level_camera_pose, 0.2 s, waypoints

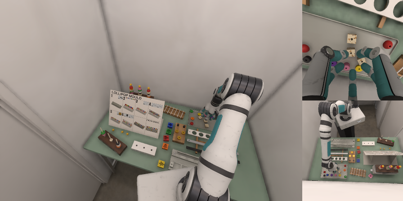R 449 794 591, -1 100 0, -56 0 83, 41, tips 0 -28 146, 27 -9 147, 17 23 146, -17 23 147, -27 -9 147. Base. Camera 878, 0 72 70, 100 0 0
R612698398499600500444500583041t500500500i500500500m500500500r500500500l500500500 B500500500

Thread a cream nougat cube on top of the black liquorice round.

R613708399500600501442499581041i500500499r500500499l500500499
